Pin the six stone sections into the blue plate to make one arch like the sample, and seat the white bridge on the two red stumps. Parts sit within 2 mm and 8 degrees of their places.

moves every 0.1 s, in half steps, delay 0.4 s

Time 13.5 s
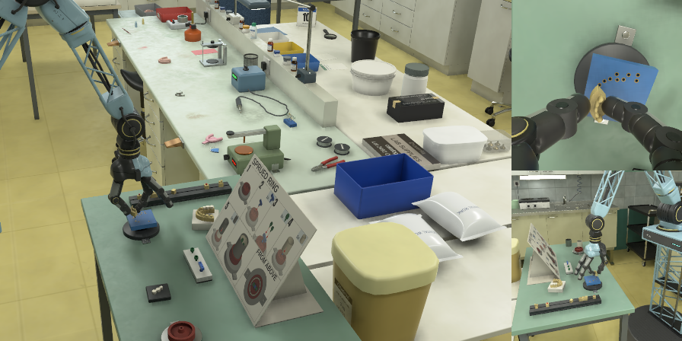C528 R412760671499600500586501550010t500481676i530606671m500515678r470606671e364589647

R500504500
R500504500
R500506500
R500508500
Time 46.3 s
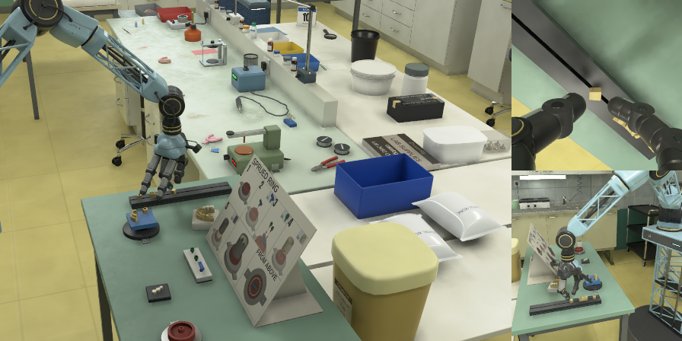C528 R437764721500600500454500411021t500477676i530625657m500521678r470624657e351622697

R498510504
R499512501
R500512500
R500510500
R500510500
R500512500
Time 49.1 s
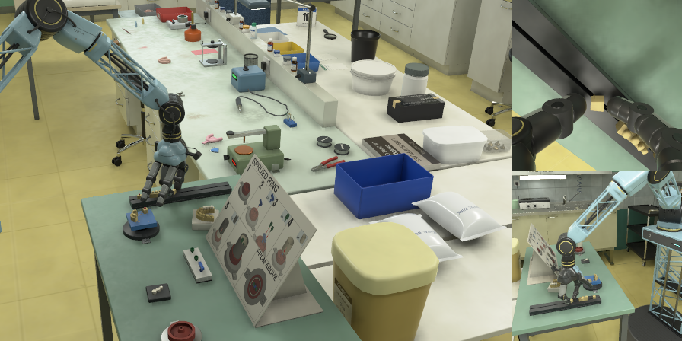C528 R437771721500600500455500411018t500478676i530625657m500520678r470624657e353626699

Rt500504498i500493506m500493497r500493506
Rt500505498i500493506m500492497
Ri500492506r500492506
Ri500492506m500493498r500492506
R500496500i500492506r500492506
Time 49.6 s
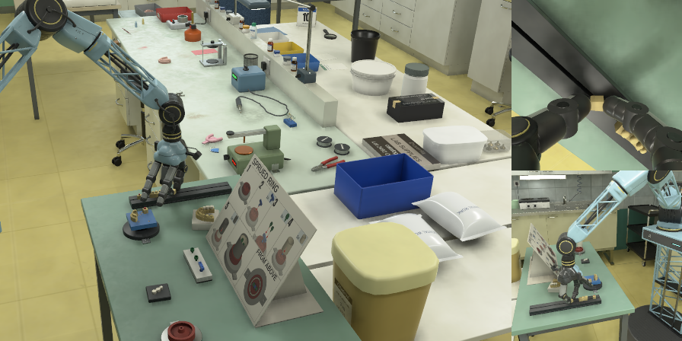C528 R437770721500600500455500411011t500482676i530624658m500516679r470624657e353626699

R500492500i500492505r500492505
R500484500
R500478500
R500472500500494500500i500498501r500498501
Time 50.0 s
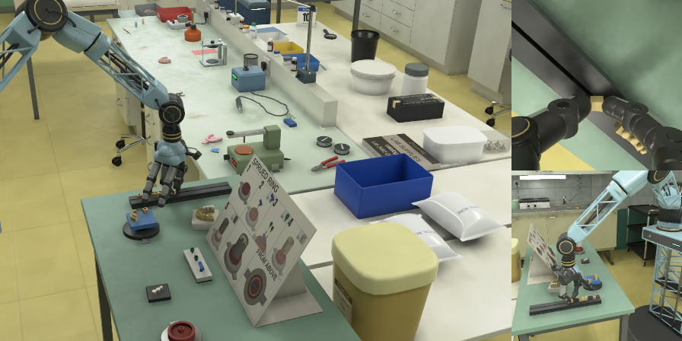C528 R437771721500600500455500411010t500482676i530615665m500515678r470615665e353626699

R500470497500484500500
R499470496500468500500
R496472493500454500500
R495474491500444500500
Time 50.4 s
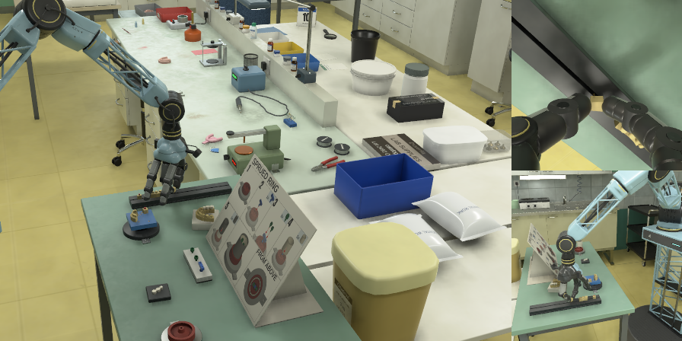C528 R437768721500600500455500411010t500482676i530607670m500515678r470607670e352624698

R495476489500440500500
R493478484500438500500
R490478484500436503500
R491480481500438503500
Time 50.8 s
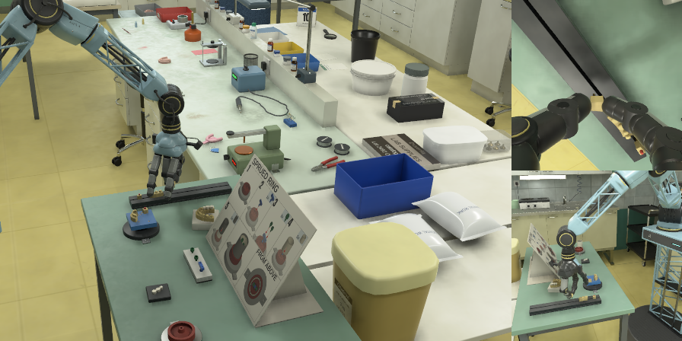C528 R437762720500600500474500403010t500482676i530606670m500515678r470606670e352619695

R491484479500438500500
R491486479500438500500
R488486478501436501500
R488488476501438501500
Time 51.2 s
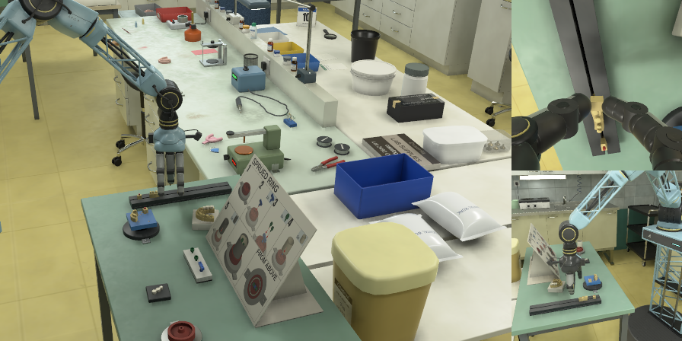C528 R435758718500600500517500401010t500482676i530606670m500515678r470606670e354612688

R489490474500438500500
R488492476499438501500
R488494476499438501500
R488496476501438501500
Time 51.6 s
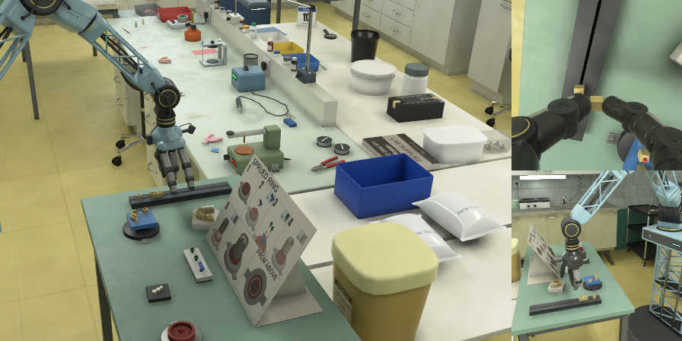C528 R433754714500600501558500418010t500482676i530606670m500515678r470606670e356606680

R486496474501436501500
R486496474501436501500
R488496476499438501500
R488498476499438501500
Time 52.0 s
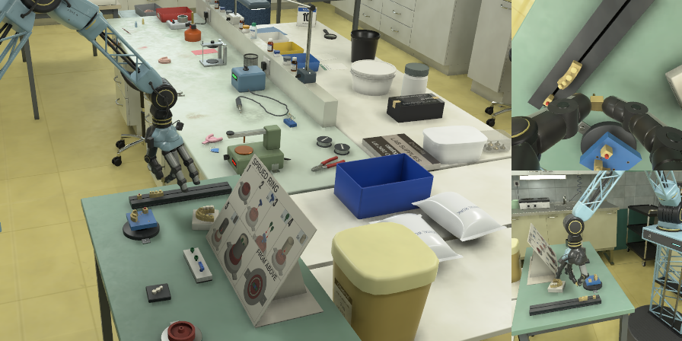C528 R431753709500600500584501446010t500482676i530606670m500515678r470606670e359602672

R486498474499438501500
R488500473501438501500
R486500474501438501500
R486500474501438501500
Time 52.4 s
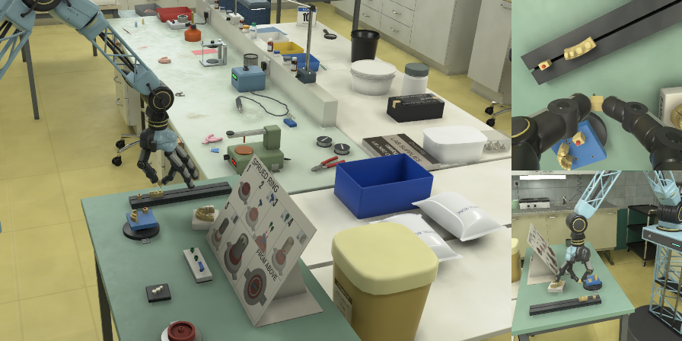C528 R428752704499600500600501493010t500482676i530606670m500515678r470606670e362598665

R486498477499436501500
R488500476499436501500
R488500476500438500500
R488502473501438501500
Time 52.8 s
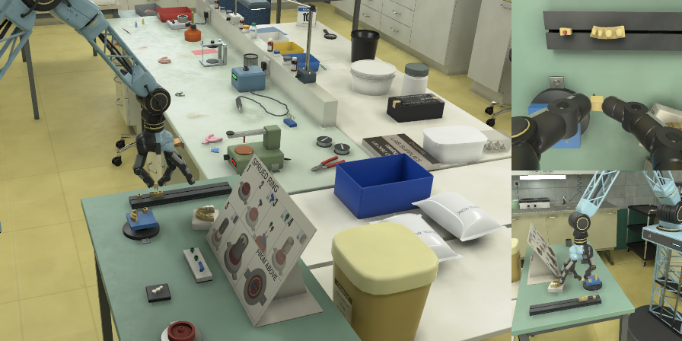C528 R426752699499600500595501531010t500482676i530606670m500515678r470606670e365595657

R486500474501438501500
R488500476499438501500
R488502476499438501500
R486502474500438500500
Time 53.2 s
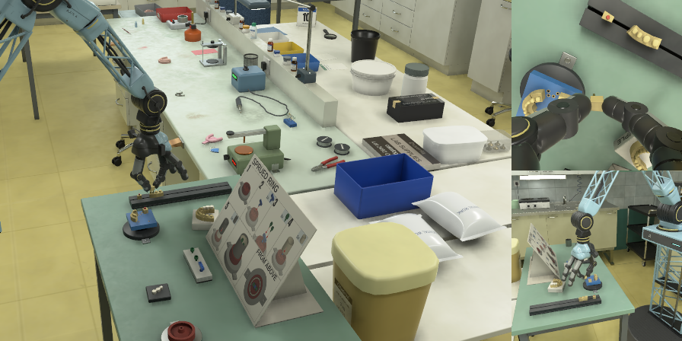C528 R423752694499600499568502573010t500482676i530606670m500515678r470606670e367593651

R486504474500438500500
R486502474500438500500
R486504477499436501500
R488504476499438501500
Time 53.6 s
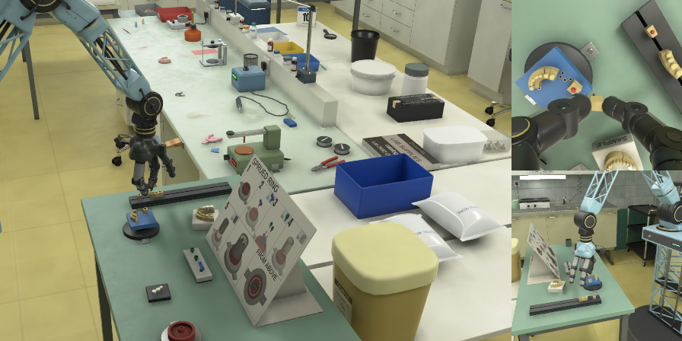C528 R421752689499600498530502595010t500482676i530606670m500515678r470606670e369591644

R488506476500440500500
R489510480500448500500
R493518484500460500500
R496520490500476500500
